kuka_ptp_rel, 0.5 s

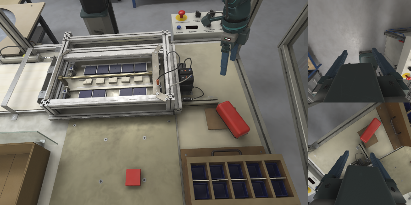R joints 58 164 184 4 -80 -22, 485 -832 229, 15 -11 -98, -60 -80 0, 68. L joints 0 203 138 0 -90 0, 794 169 225, 0 0 -100, 0 -100 0, 80. Torso joints 887. Camera 246 -1256 704, -3 52 -86, 100 -2 -5

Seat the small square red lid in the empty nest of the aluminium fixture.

R: PTP_REL {A1 6.28, A2 14.8, A3 14.3, A4 -0.05, A5 3.97, A6 6.68}
